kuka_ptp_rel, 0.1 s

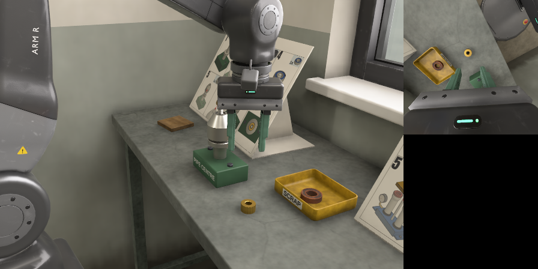R joints -2 21 94 0 64 -49, 474 -49 133, 0 0 -100, -78 63 0, 45. Torso joints 380. Base. Camera 28 -523 425, 54 74 -39, 81 -59 0

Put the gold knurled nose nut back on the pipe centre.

PTP_REL {A1 0.60, A2 1.44, A3 1.28, A4 0.00, A5 -2.72, A6 -0.60}
